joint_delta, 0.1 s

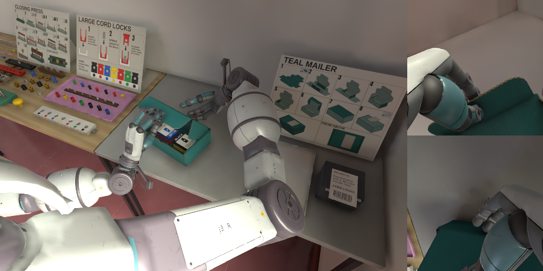R joints 62 30 -46 77 89 -82 73, 716 -42 910, -50 82 -27, 46 -1 -89, 80, tips 21 8 153, 30 108 155, 6 108 154. L joints 20 24 -50 105 -128 -59 132, 576 -11 987, 98 -18 12, 11 -7 -99, 0, tips 21 -52 152, 31 -68 155, 5 -70 154. Torso joints 523. Base. Camera 109 -414 1548, 59 30 -74, 42 -90 -3

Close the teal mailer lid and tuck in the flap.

R501499500499503495503497t500500500i500500500m499492499 L482498516519532544474501t502490496i498513494m501506497 B500500500
